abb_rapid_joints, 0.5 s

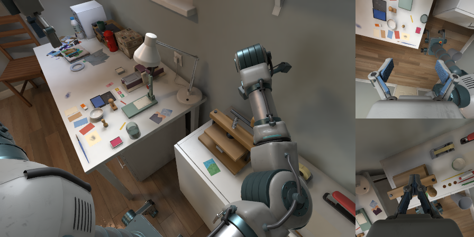R joints 83 19 -63 68 48 -101 -111, 677 -173 292, 36 -22 -91, -52 -85 0, 0. L joints 7 124 21 107 132 -103 26, 318 399 506, 0 0 -100, 0 -100 0, 96. Torso joints 405. Base. Camera 187 -251 752, 45 44 -78, 65 -76 -5
T_ROB_R: MoveAbsJ [82.8,18.7,-63.0,67.6,48.0,-101.0,-110.9], vmax, fine, tool0;
T_ROB_R: g_MoveTo 0.0;
T_ROB_L: MoveAbsJ [7.4,123.9,21.3,106.7,131.5,-103.0,26.3], vmax, fine, tool0;
T_ROB_L: g_MoveTo 96.0;
Set_torso [404.6];
Set_base [0.0,0.0,0.0];

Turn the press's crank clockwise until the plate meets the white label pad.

T_ROB_R: MoveAbsJ [79.5,23.2,-62.3,72.3,48.5,-100.5,-110.5], vmax, fine, tool0;
T_ROB_R: g_MoveTo 0.4;
T_ROB_L: MoveAbsJ [7.4,123.8,21.2,106.6,131.5,-103.1,26.3], vmax, fine, tool0;
